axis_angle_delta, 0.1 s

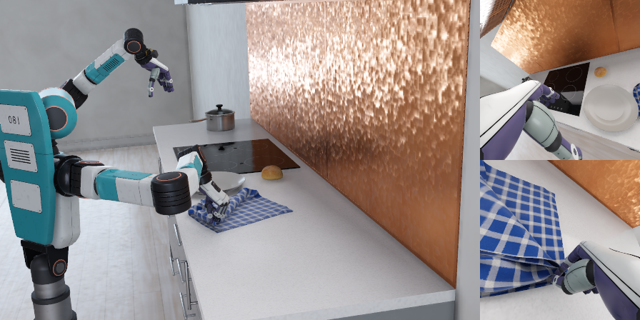R 344 -428 940, -12 23 -97, 44 -86 -25, 0, tips 16 42 124, 17 56 121, 6 34 73, -8 28 65, -17 31 56. L 560 -54 1314, 0 0 -100, -100 0 0, 93, tips 15 10 122, 21 -103 119, 4 -105 123, -13 -106 119, -28 -102 98. Camera -1071 -1525 1615, 79 55 -26, 56 -83 -5

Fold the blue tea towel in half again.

right position: 0.1 0.0 0.0; thumb: 0.0 1.6 -0.7; index: 0.2 -1.2 -0.4; middle: 0.0 -0.1 -0.2; ring: 0.0 0.0 -0.1; little: 0.1 -0.1 0.1
left position: 0.0 0.0 0.0
